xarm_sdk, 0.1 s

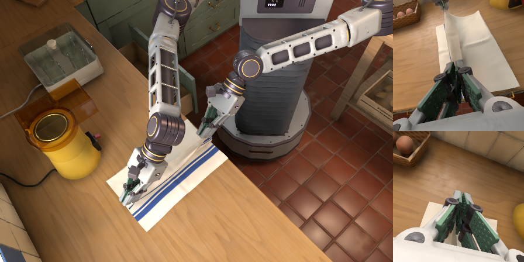R 888 -457 103, 51 -46 -73, -66 -75 1, 3. L 671 -266 106, 55 -49 -68, -67 -75 0, 3. Camera 1157 -202 907, -52 -10 -85, -9 99 -6
right.set_servo_cartesian([887.5, -457.0, 103.4, 179.6, -43.5, -41.4])
right.set_gripper_position(20)
left.set_servo_cartesian([670.8, -266.0, 106.1, -179.7, -47.2, -42.1])
left.set_gripper_position(24)

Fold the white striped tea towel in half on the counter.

right.set_servo_cartesian([898.1, -444.7, 81.6, 179.6, -45.0, -41.4])
right.set_gripper_position(44)
left.set_servo_cartesian([681.1, -254.8, 83.3, -179.6, -47.2, -42.1])
left.set_gripper_position(42)
